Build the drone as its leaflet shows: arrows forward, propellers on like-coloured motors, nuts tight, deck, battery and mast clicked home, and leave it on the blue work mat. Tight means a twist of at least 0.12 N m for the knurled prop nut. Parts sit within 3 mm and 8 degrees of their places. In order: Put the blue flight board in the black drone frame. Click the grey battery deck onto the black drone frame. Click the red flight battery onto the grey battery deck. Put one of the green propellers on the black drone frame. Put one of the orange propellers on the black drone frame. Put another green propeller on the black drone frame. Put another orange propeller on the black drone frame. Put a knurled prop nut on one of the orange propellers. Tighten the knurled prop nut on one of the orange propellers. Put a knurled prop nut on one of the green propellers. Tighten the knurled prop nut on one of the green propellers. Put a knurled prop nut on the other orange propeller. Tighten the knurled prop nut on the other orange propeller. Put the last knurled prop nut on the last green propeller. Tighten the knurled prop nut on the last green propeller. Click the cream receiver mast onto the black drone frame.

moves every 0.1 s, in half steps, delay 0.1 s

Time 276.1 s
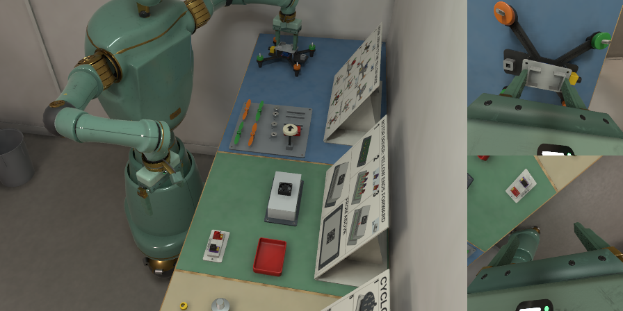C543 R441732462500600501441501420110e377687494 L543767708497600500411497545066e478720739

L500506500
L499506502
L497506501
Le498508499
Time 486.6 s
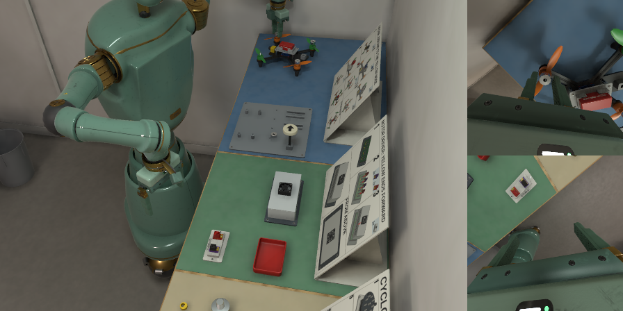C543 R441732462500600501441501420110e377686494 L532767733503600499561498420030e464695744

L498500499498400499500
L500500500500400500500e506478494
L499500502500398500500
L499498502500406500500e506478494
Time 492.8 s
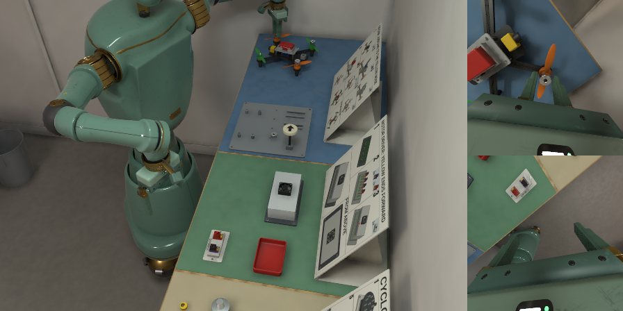C543 R440732462500600501441501420110e377686494 L536767736497600501449497586030e462718743

L498498499500398500500
L500498500500400500500e500472504
L500498500500398500500
L499500502500400500500e503476502
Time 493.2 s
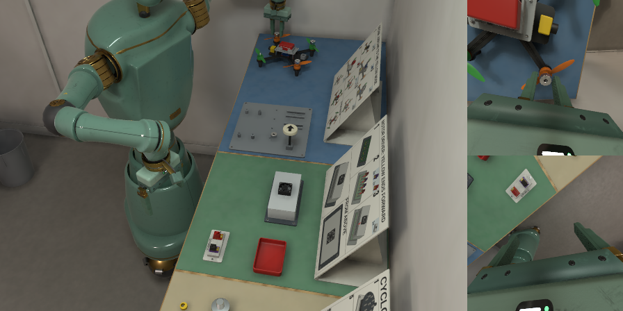C543 R440731462500600501441501420110e377686494 L535767737497600499404497527030e462711744

L499500502500400500500
L500498500500400500500e502478501
L498498499500398500500
L498498499500398500500e504476500
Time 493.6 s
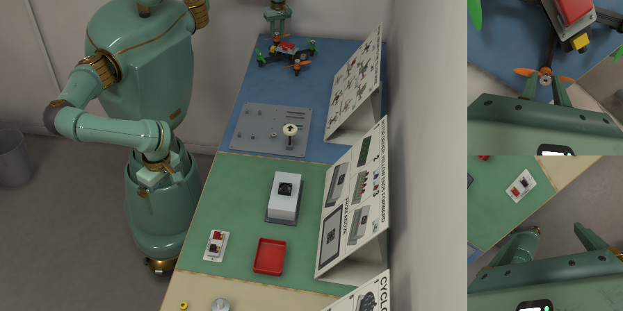C543 R441732462500600501441501420110e377686494 L533767737498600497411497454030e462706744

L499500502500400500500
L499500502500400500500e503476499
L499500502500398500500
L500498500498398499500e501474498
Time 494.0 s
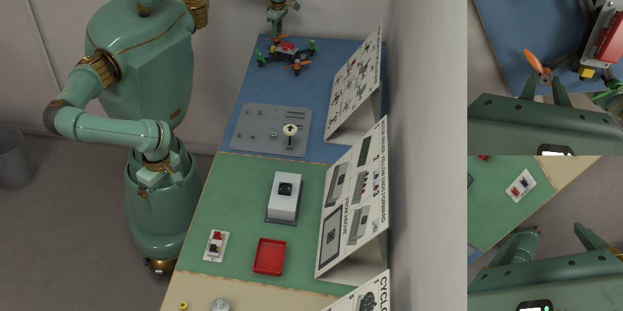C543 R441732462500600501441501420110e377686494 L532767736501600497468497405030e463700744

L500498500498400499500
L498500499500398500500e504478498
L500500500500398500500
L500498500500400500500e507478497
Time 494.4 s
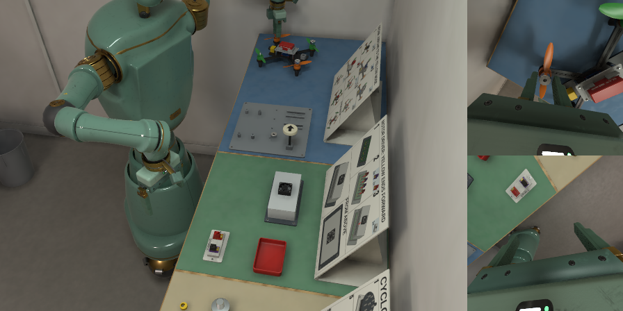C543 R440731462500600501441501419110e377686494 L532767734502600498534497406030e464696744

L499498502500406500500
L500500500500440500500
L500500500
hold
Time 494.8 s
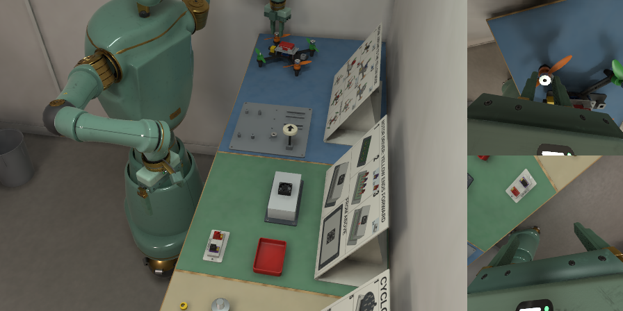C543 R440732462500600501441501420110e377686494 L533767733503600500583498445030e466691743

L499498502500500500495
hold
L498500499500500500495
hold
hold
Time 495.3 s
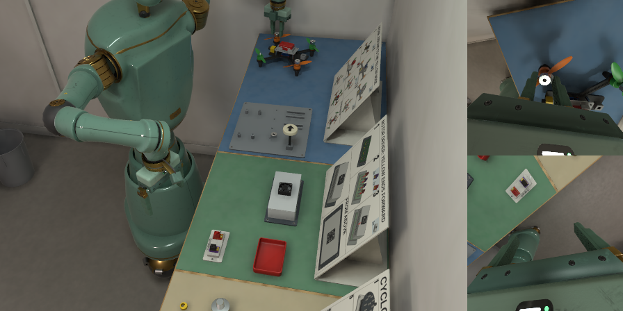C543 R441732462500600501441501420110e377686494 L533767733503600500584498445028e465691743

L499500502500500500495
hold
L500498500498500499495
hold
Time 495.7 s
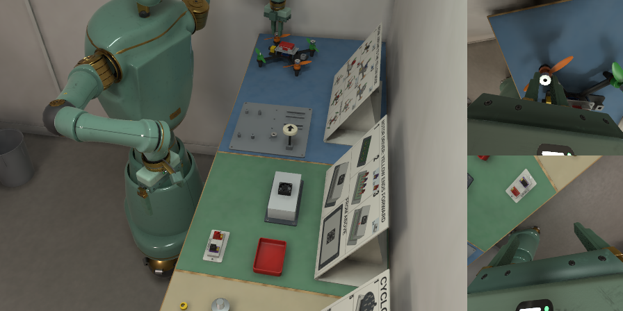C543 R440732462500600501441501420110e377686494 L532767733503600500584498445021e465691743

hold
L500500500500504500500
L500500500500516500500
L500500500500534500500e496514502
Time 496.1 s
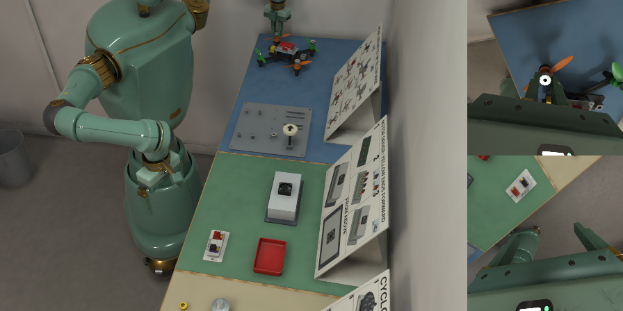C543 R440732462500600501441501420110e377686494 L532767733503600499582497443021e465691743

L500500500500564500500
L500500500501592498500e492526505
L500500500501604498500
L500500500500606500500e493526503
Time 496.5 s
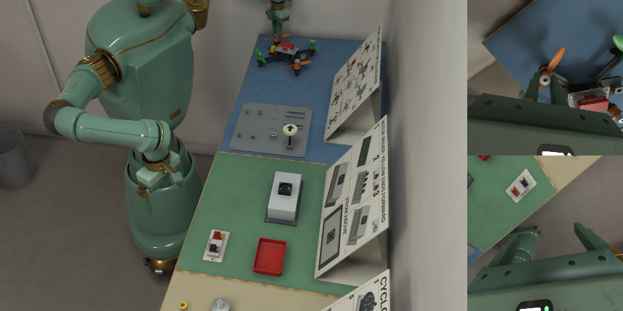C543 R441731462500600501441501419110e377686494 L532767734503600498542497409021e464696744

L500500500500604500500
L500500500500604500500e496530502
L500500500500604500500
L500500500500604500500e497528501
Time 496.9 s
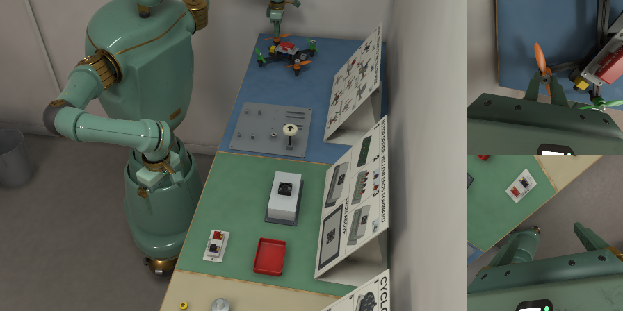C543 R441731462500600501441501420110e377686494 L532767736501600497464497407021e463702744

L500500500500606500500
L501500498500606500500e496530500
L500500500500604500500
L500500500500606500500e501530498
